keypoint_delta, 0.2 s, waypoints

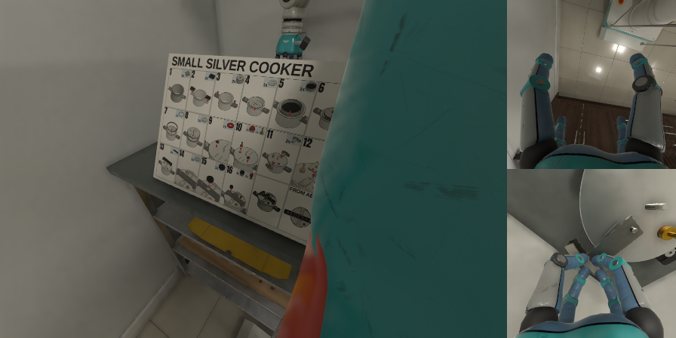R 113 120 655, 0 100 0, -89 0 45, 18, tips 0 -15 122, 10 0 123, 0 17 122, -10 0 123. L -344 141 -231, 0 100 0, 87 0 50, 126, tips 0 73 123, 73 0 123, 0 -73 123, -73 0 123. Base. Head -60 38. Camera 295, 0 62 79, 100 0 0

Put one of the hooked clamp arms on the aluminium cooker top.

R495504500488499508514499494t501513493i484500491m503481490r519500489 L500500500 B500500500 E501500
